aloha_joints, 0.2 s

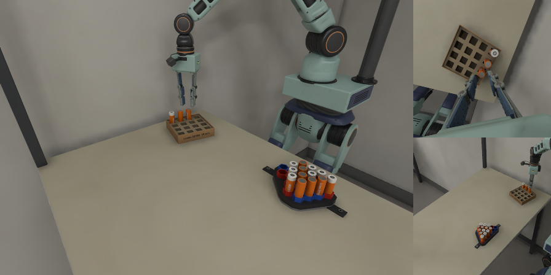R joints 25 37 -11 96 9 48 -72, 468 -288 112, 0 0 -100, 52 -85 0, 32. Torso joints 407. Base. Camera 978 472 462, -54 -68 -50, -78 62 0
[0.443, 0.644, -0.194, 1.668, 0.162, 0.844, -1.257, 0.23, 0.407, 0.000, 0.000, 0.000]

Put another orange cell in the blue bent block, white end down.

[0.441, 0.644, -0.194, 1.675, 0.161, 0.834, -1.255, 0.23, 0.407, 0.000, 0.000, 0.000]
